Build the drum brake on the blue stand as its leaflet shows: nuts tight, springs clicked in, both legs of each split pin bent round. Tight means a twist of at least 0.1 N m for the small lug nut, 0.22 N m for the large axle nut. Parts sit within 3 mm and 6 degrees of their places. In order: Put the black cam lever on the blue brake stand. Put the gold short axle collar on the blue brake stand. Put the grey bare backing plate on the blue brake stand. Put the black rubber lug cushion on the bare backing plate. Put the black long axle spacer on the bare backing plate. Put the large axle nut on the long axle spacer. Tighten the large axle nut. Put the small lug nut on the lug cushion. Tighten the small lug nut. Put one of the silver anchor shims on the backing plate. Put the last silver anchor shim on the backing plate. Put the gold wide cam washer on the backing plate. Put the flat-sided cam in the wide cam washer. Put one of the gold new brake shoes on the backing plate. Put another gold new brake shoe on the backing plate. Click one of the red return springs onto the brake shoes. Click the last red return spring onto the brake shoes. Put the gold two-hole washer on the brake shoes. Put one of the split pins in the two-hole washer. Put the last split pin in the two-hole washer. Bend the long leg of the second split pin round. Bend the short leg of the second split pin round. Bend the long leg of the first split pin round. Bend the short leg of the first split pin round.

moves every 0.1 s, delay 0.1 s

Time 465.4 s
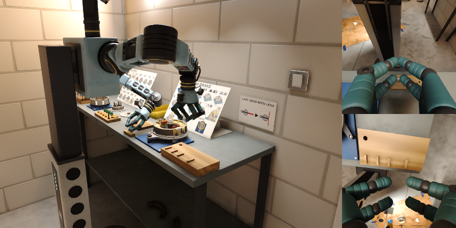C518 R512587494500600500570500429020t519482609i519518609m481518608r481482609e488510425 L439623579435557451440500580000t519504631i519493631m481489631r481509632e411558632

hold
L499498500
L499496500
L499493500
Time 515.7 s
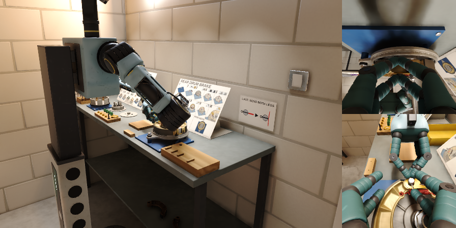C518 R479608576451555567581500559054t519465631i519535631m481532631r481465631e498570464 L477616590546564439580500560000t519505631i519493632m481494631r481506631e382554641

R499500505m500519500
R498500505m500519500
R498500505
R497501505m500517500
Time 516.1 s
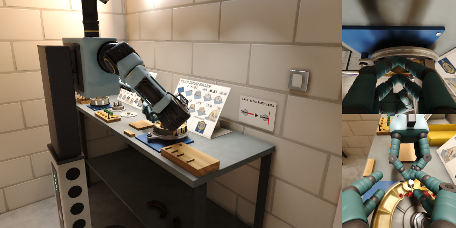C518 R478608578451555567581500559054t519465631i519535631m481547631r481465631e498571465 L477616590546564439580500560000t519505631i519493632m481494631r481506631e382554641

R497501503500499500500m500497500
R496500501m500488500
R497500501m500487500
R497500501 L500502499
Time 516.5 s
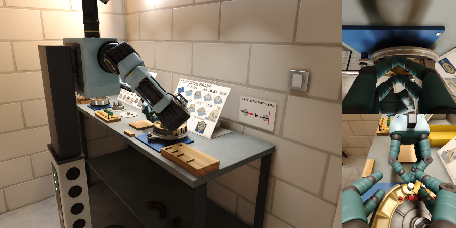C518 R477608579451555567581500559054t519465631i519535631m481538631r481465631e498571466 L477616590546564439580500560000t519505631i519493632m481494631r481506631e382554641

R497501502m500495500
R496501501
R496501501m500497500
R496500501m500497500
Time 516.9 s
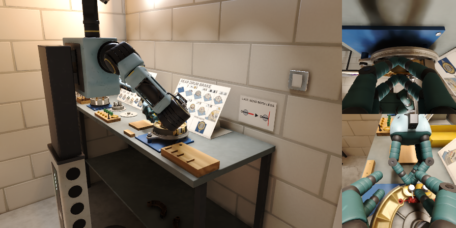C518 R477609580451556567581500559054t519465631i519535631m481537631r481465631e498571466 L477616590546564438580500560000t519505631i519493632m481494631r481506631e382554641

Rm500496500
hold
hold
Rm500495500
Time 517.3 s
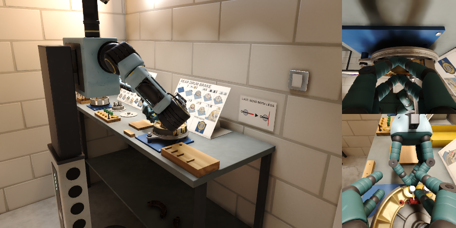C518 R476609580451556567581500559054t519465631i519535631m481537631r481465631e498572467 L477616590546564439580500560000t519505631i519493632m481494631r481506631e382554641

hold
R500497498
R502494496501501500500m500494499
R506491496502501501500
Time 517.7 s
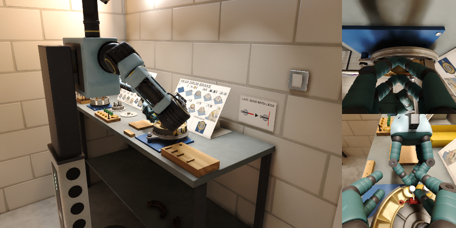C518 R477608579451555568581499559054t519465631i519535631m481534631r481465631e498571466 L477616590546564438580500560000t519505631i519493632m481494631r481506631e382554641

R511489496503501502500
R519491498505500504500m500501500
R526493500507499505500m500503501
R530495501509499506500
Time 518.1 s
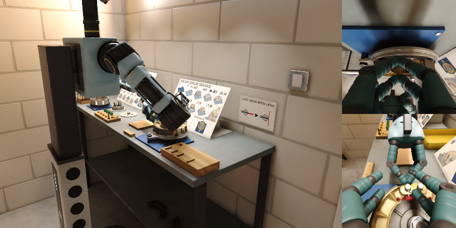C518 R481605579450551570581500559054t519465631i519535631m481533631r481465631e498571465 L477616590546564439580500560000t519505631i519493632m481494631r481506631e382554641

R530496501509499507500
R522497500m500501500
R512498500504500503500
hold
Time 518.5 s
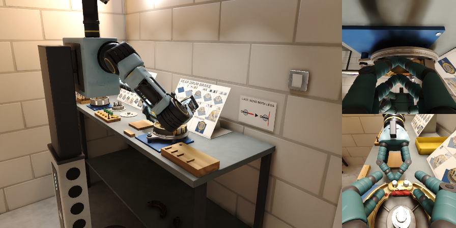C518 R489604579446542573580500560054t519465631i519535631m481535631r481465631e497572466 L477616590546564439580500560000t519505631i519493632m481494631r481506631e382554641

hold
hold
R500500499
R495501497498500499500
R484502492495500496500
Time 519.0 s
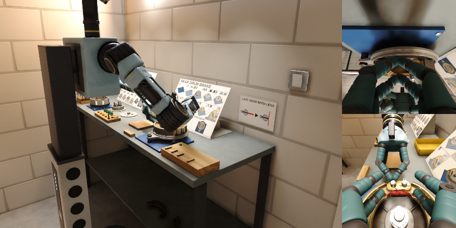C518 R489604579446542573581500559054t519465631i519535631m481535631r481465631e497572466 L477616590546564439580500560000t519505631i519493632m481494631r481506631e382554641

R474503488492500494500
R467505485490500492500e507488487
R469506487491500493500
R479509491
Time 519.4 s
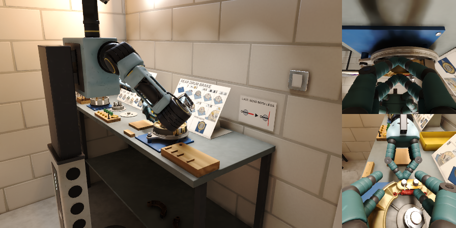C518 R480606576450553569581499559054t519465631i519535631m481535631r481465631e499569462 L477616590546564439580500560000t519505631i519493632m481494631r481506631e382554641

R488509495496499498500
hold
hold
R500501499500500500500
